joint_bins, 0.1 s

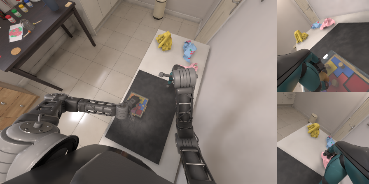R joints 27 2 -31 113 -3 -103 30, 527 -55 310, 0 0 -100, 100 0 0, 96, tips 15 -12 123, 21 106 124, 4 106 125, -13 107 122. L joints 15 47 -72 126 -9 -69 69, 329 100 82, 4 1 -100, -98 22 -4, 16, tips 14 -32 124, 24 -62 125, 7 -63 125, -10 -43 55. Torso joints 449. Camera 207 21 824, 28 13 -95, 41 -91 0

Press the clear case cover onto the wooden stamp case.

128 128 128 128 128 128 128 255 128 128 128 128 128 128 128 128 128 128 128 128 128 128 128 128 128 128 128 3 128 128 128 128 128 128 128 128 128 128 128 128 128
